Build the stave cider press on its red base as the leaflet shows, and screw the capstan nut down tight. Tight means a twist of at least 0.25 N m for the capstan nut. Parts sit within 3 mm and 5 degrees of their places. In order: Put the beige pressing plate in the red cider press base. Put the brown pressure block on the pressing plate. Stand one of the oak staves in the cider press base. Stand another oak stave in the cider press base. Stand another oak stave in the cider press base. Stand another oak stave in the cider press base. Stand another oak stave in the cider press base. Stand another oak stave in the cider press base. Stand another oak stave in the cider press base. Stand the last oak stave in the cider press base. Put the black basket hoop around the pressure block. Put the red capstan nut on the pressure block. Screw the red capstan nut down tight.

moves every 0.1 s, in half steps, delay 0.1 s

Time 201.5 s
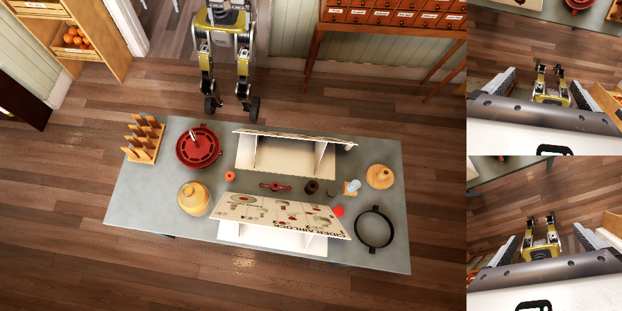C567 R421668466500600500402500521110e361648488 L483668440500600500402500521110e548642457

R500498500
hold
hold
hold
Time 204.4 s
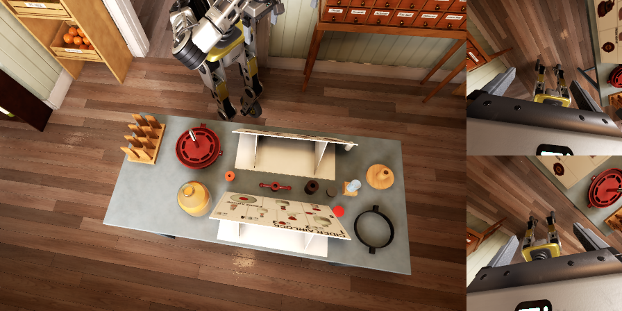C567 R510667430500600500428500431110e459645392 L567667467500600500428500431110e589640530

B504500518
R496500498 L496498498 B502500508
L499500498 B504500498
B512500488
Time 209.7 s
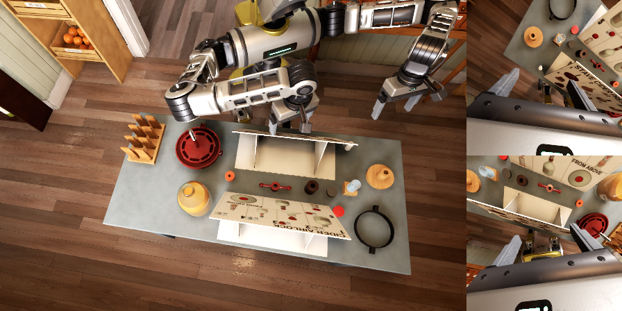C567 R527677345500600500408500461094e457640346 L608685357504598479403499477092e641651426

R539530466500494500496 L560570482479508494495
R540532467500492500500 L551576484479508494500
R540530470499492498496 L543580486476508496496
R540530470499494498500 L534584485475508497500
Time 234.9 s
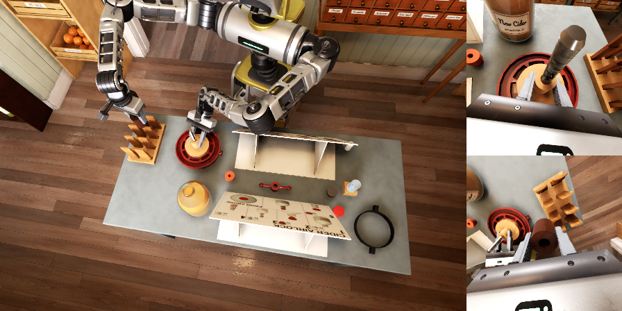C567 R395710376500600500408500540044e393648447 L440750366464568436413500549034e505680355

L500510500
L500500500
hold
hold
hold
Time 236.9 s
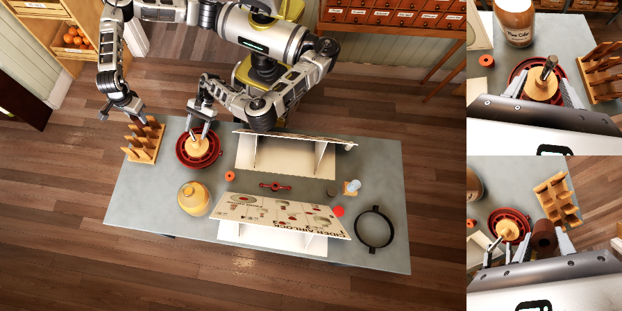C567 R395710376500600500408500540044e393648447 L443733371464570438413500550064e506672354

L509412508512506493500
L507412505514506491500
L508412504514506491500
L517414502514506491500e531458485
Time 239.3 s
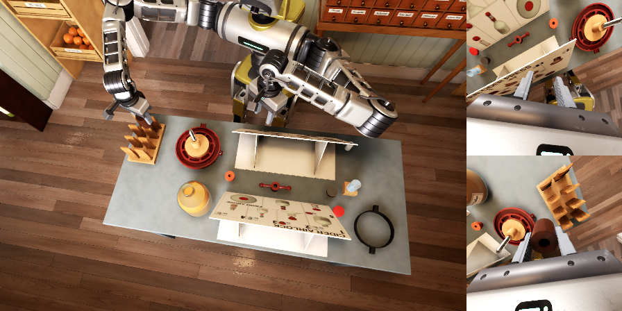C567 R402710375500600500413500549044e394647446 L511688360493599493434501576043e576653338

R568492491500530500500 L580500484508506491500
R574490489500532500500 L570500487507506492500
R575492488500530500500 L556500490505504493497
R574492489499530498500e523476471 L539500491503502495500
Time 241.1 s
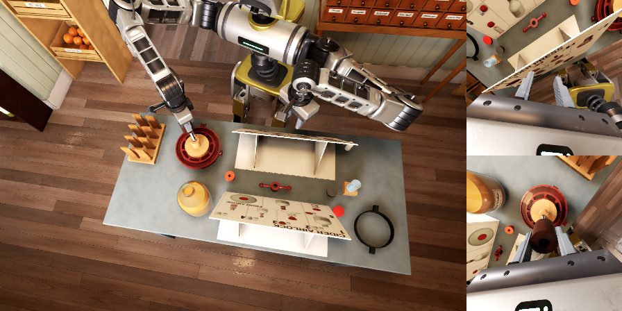C567 R440711369500600500447500585044e405637429 L532688356501600500439501579040e598660345

R507508499
R507506499
R506506501
R501508502
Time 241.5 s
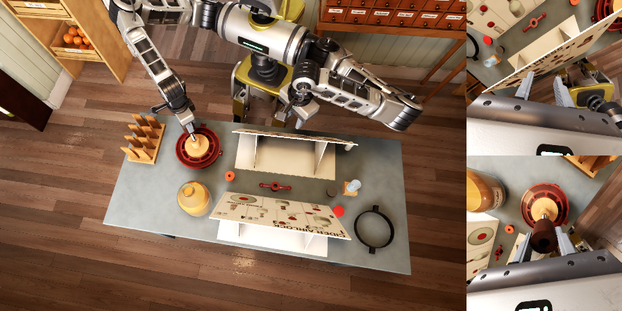C567 R441713368500600499447501585044e405638429 L532688356501600500439501579040e598660345

R498510501
R500508500
R500508500
R500508500
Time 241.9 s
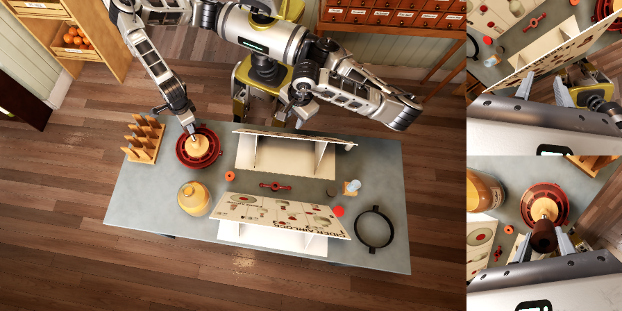C567 R441715369500600499447501585044e405639428 L532688356501600500439501579040e598660345

R500510500
R500510500
R501508502
R501508502
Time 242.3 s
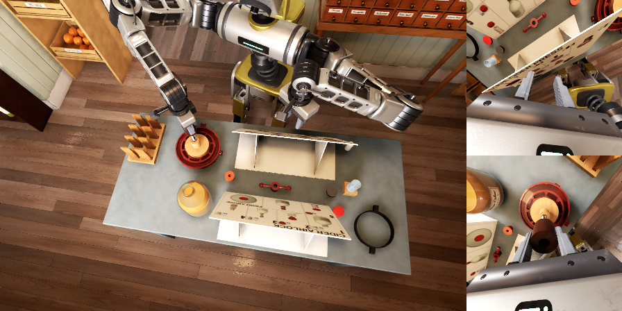C567 R441717369500600499447501585044e405640428 L532688356501600500439501579040e598660345

R500510500
R500510500
R500510500
R500512500
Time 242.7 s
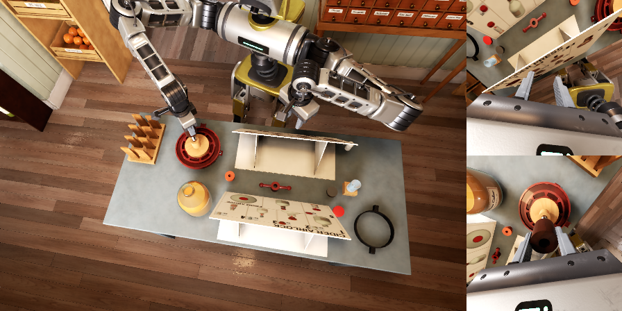C567 R441719369500600499447501585044e405640427 L532688356501600500439501579040e598660345

R500512500
R501512502
R501510502
R501510502e502500496
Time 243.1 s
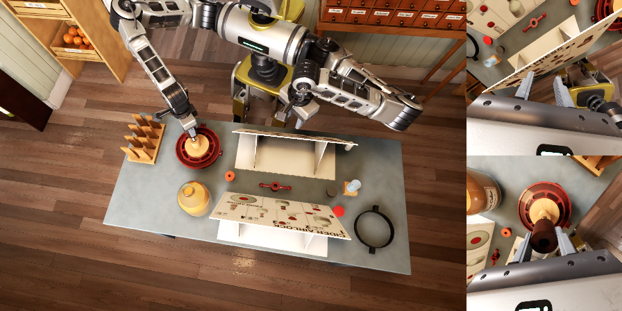C567 R441722369500600499447501585044e405642426 L532688356501600500439501579040e598660345

R501512502e503498495
R501512502
R501512502
R501510502
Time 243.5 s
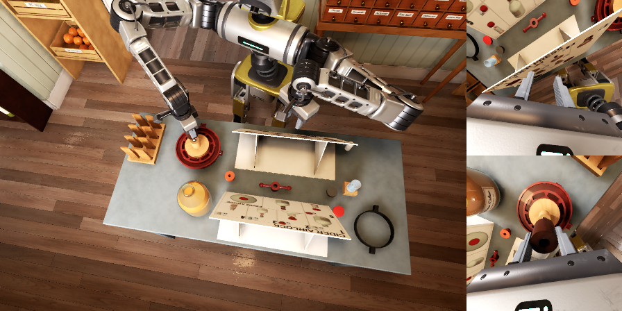C567 R441724369500600499447501585044e405642426 L532688356501600500439501579040e598660345

R501510502
R501512502
R501512502
R501512502
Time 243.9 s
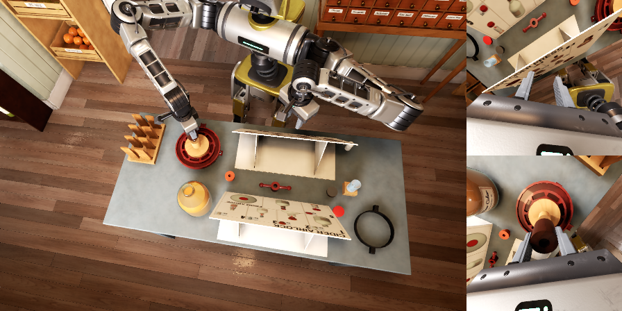C567 R441726369500600499447501585044e405643425 L532688356501600500439501579040e598660345

R501512502
R501512502
R501512502
R501512502
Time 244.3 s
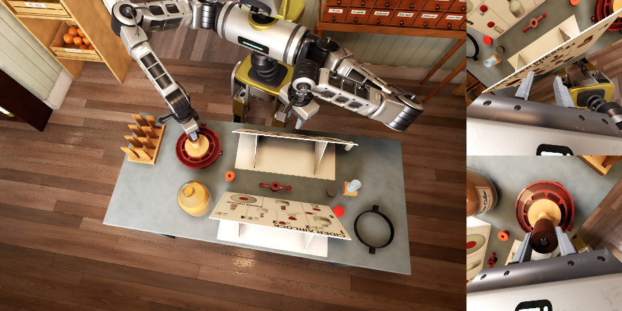C567 R441729369500600499447501585044e405644424 L532688356501600500439501579040e598660345

R501512502
R501512502
R501512502
R501512502
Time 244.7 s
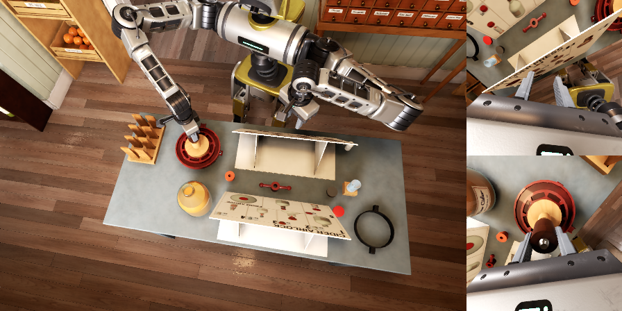C567 R441732369500600499447501585044e405645423 L532688356501600500439501579040e598660345

R501512502
R501510502
R503510500
R503512500
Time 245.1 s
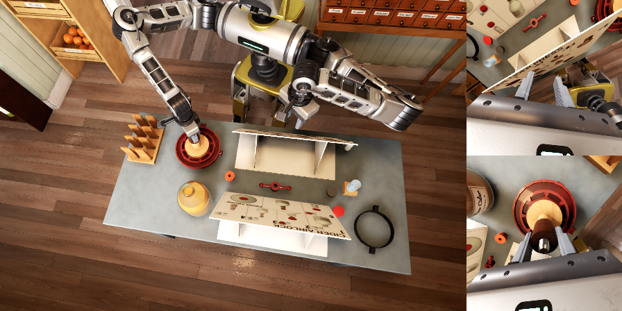C567 R441734369500600499447501585044e405647422 L532688356501600500439501579040e598660345

R503510500
R503508500
R501506502
R501506502
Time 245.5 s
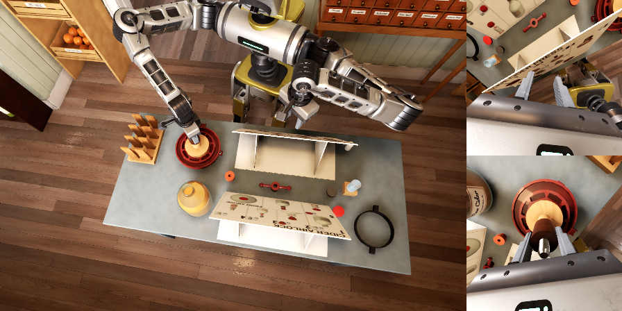C567 R441736369500600499447501585044e405648422 L532688356501600500439501579040e598660345

R503506500
R503510500
R500500500
hold
hold
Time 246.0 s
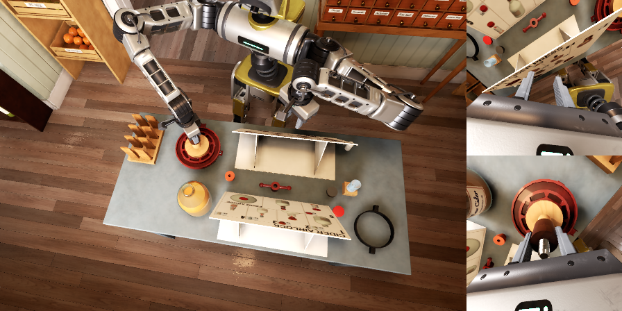C567 R441736369500600500447500585044e405648422 L532688356501600500439501579040e598660345

hold
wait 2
R503500500500500500518
hold
hold
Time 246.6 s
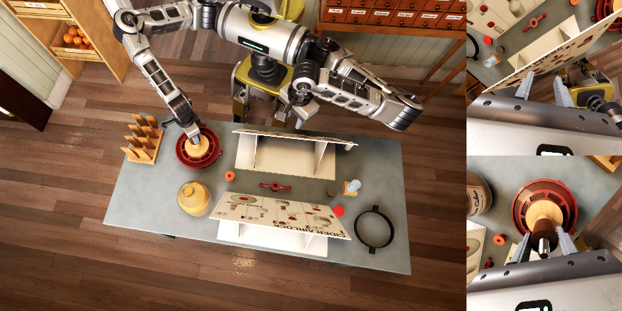C567 R441736369500600500447501585062e405648422 L532688356501600500439501579040e598660345

hold
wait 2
R500484500
R499468498
R497450497
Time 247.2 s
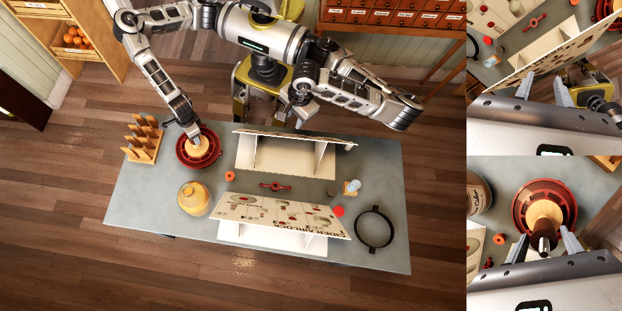C567 R441735369500600500447500585062e405647422 L532688356501600500439501579040e598660345

R492436496
R486428496502502499500
R475432495502506499493
R451458491501516502500e495484522
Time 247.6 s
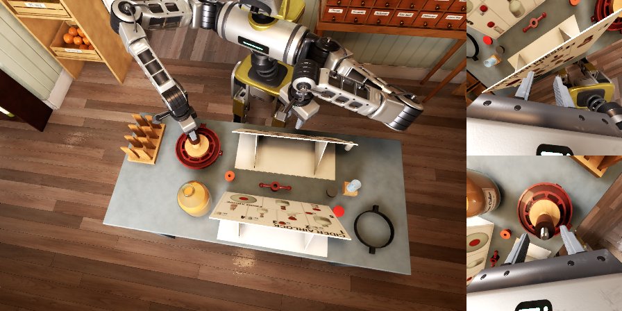C567 R440722368501600500448501585062e404643426 L532688356501600500439501579040e598660345

R427490487501528502495e490498519
R416508486500532500500e484512515
R412512487500532500494
R412512487500534500500
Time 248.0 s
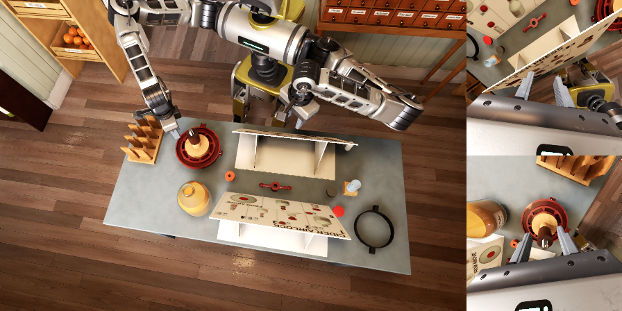C567 R426717366501600500464500593050e402642431 L532688356501600500439501579040e598660345

R411512485500534500495
R411514482500532500500
R412516481500532500494e489534496
R415518481500532503500e492536491
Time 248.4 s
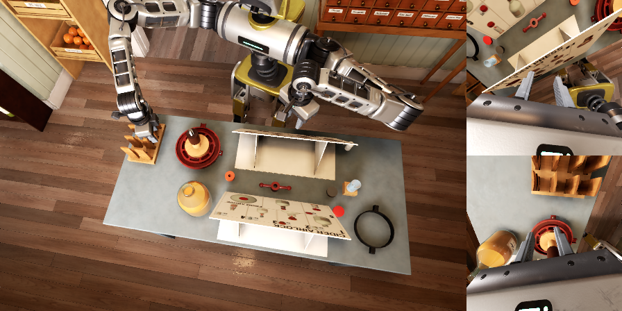C567 R406720362501600500488500599039e399647432 L532688356501600500439501579040e598660345

R421522482500532503497e499530483
R435536486498526501500
R448554493500518500500
R469570497500510500500
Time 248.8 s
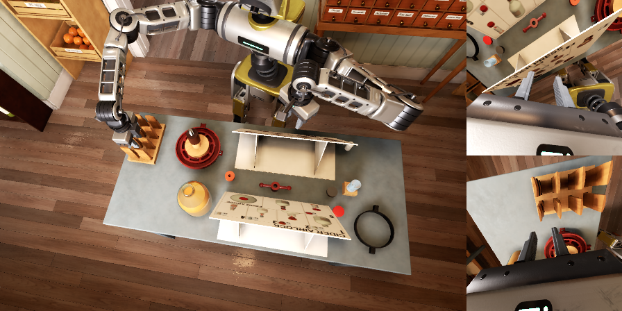C567 R389725359501600500511500599030e398655429 L532688356501600500439501579040e598660345

R487574500
R497566500
R500552500
R502536499
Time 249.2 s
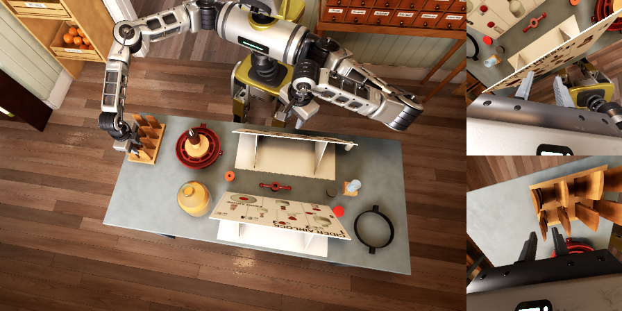C567 R385740359501600500516500599030e398663426 L532688356501600500439501579040e598660345

R500524500
R500512500
hold
hold
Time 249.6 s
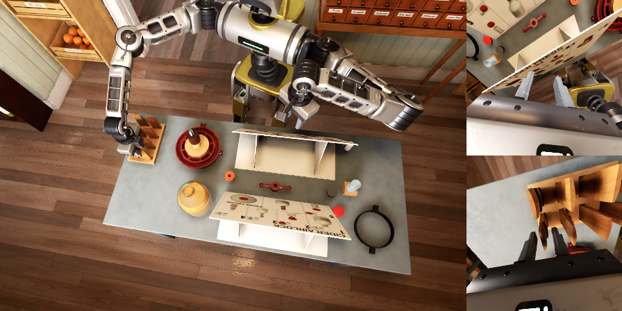C567 R385746359501600500516500599030e398666425 L532688356501600500439501579040e598660345

R502500499500500500470
hold
hold
hold
